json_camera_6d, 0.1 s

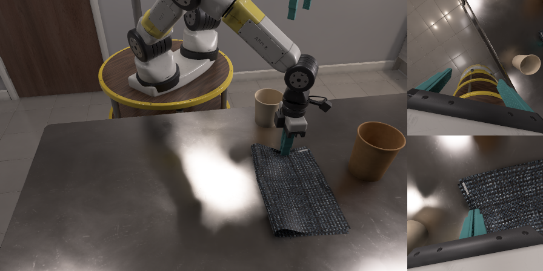R 244 44 967, 0 76 65, 8 64 -76, 2. L 323 -422 1084, 0 76 65, -60 52 -61, 110. Camera 1577, -1 -76 -65
{"right": {"position": [0.244, 0.044, 0.967], "rotation": [0.997, -0.055, 0.060, 0.081, 0.644, -0.761], "gripper": 0.002}, "left": {"position": [0.323, -0.422, 1.084], "rotation": [0.800, 0.386, -0.459, -0.600, 0.521, -0.607], "gripper": 0.110}}

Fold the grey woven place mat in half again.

{"right": {"position": [0.244, 0.047, 0.964], "rotation": [0.997, -0.055, 0.059, 0.080, 0.643, -0.761], "gripper": 0.005}, "left": {"position": [0.323, -0.422, 1.084], "rotation": [0.800, 0.386, -0.459, -0.600, 0.521, -0.607], "gripper": 0.110}}
